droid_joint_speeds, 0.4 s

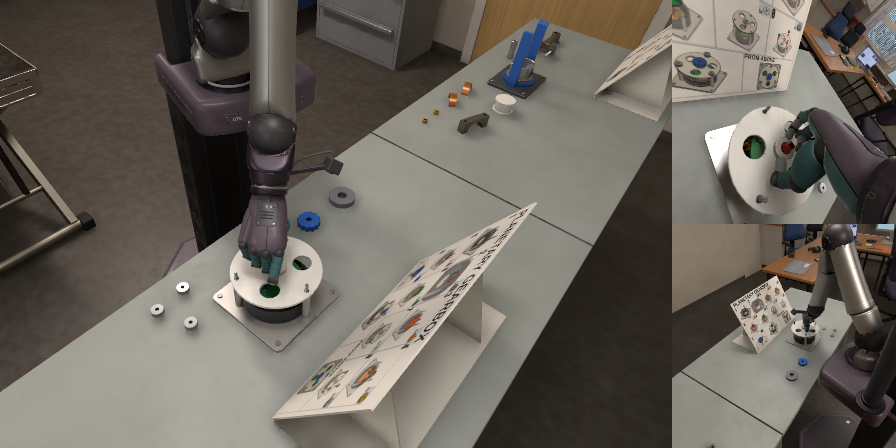R joints -2 35 -15 127 29 -16 -2, 465 -116 860, 1 1 -100, 80 -59 0, 19, tips 17 24 107, 17 70 108, 6 45 62, -10 43 56, -22 42 51. Torso joints 691. Base. Camera 941 -363 1518, -56 43 -71, 56 83 7

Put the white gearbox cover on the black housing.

[0.00, 0.00, 0.00, 0.00, 0.00, 0.00, 0.00, 0.69, -0.004, -0.033, 0.003, -0.005, 0.039, 0.004, 0.000, -0.003, 0.013, 0.000, -0.005, 0.008, -0.001, -0.004, 0.007, 0.000, 0.000, 0.000, 0.000]
